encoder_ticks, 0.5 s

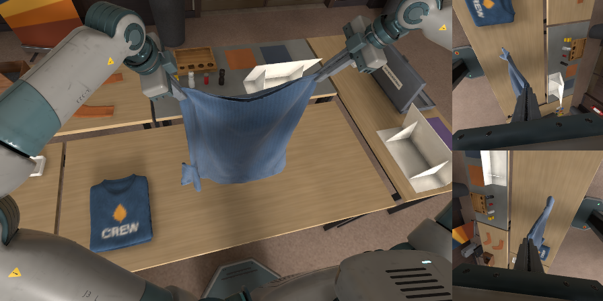R joints 145 40 -123 93 -45 71 -51, 614 -199 768, 25 35 -90, -96 -1 -27, 3. L joints 144 42 -121 93 -47 73 -50, 613 207 767, 25 -35 -90, 96 1 27, 3. Torso joints 936. Base. Camera 158 228 1253, 47 -18 -86, -23 -97 7
3703,2507,652,3103,1535,2858,1463,3,3689,2523,677,3103,1517,2875,1479,3,936,0,0,2048

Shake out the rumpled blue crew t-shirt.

3705,2510,652,3105,1535,2859,1463,0,3690,2524,677,3105,1518,2874,1481,3,936,0,0,2048
